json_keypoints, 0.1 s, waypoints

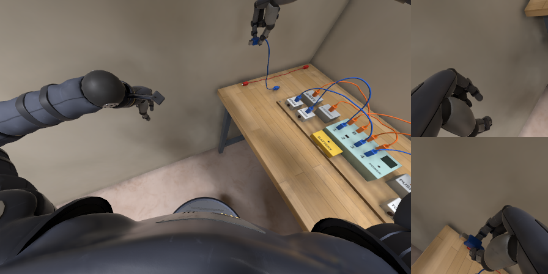R 626 -119 1068, 1 0 -100, 84 54 1, 3, tips 15 35 124, 16 61 125, 7 45 63, -10 42 56, -22 42 51. L 441 235 897, 0 9 -100, -100 0 0, 17, tips 15 -25 125, 15 -69 126, 7 -44 74, -10 -40 66, -21 -39 59. Base. Camera 118 6 1298, 51 4 -86, 8 -100 0
{"right": {"points": [624.2, -118.8, 1188.3, 616.4, -125.3, 1068.2, 635.4, -113.2, 1068.4], "thumb": [15.3, 35.1, 124.1], "index": [15.5, 60.6, 125.0], "middle": [6.6, 44.7, 63.1], "ring": [-9.7, 42.2, 56.2], "little": [-22.0, 41.6, 50.8]}, "left": {"points": [440.9, 225.0, 1016.2, 422.3, 235.4, 896.7, 459.0, 235.4, 896.7], "thumb": [14.9, -24.8, 124.8], "index": [15.4, -69.4, 125.5], "middle": [6.6, -43.7, 74.2], "ring": [-10.3, -40.1, 66.1], "little": [-21.5, -38.7, 59.2]}, "base": [0.0, 0.0, 0.000]}

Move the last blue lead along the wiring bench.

{"right": {"points": [580.3, -130.2, 1209.7, 573.4, -137.2, 1089.6, 588.5, -124.1, 1089.7], "thumb": [17.2, 50.5, 119.1], "index": [18.3, 45.5, 119.9], "middle": [6.6, 44.7, 63.0], "ring": [-9.8, 42.4, 56.0], "little": [-21.5, 41.3, 51.1]}, "left": {"points": [440.3, 225.9, 1016.8, 422.1, 235.1, 897.2, 458.7, 235.0, 897.2], "thumb": [15.0, -24.7, 124.8], "index": [15.4, -69.6, 125.5], "middle": [6.5, -43.5, 73.9], "little": [-21.6, -39.6, 58.6]}, "base": [0.0, 0.0, 0.001]}
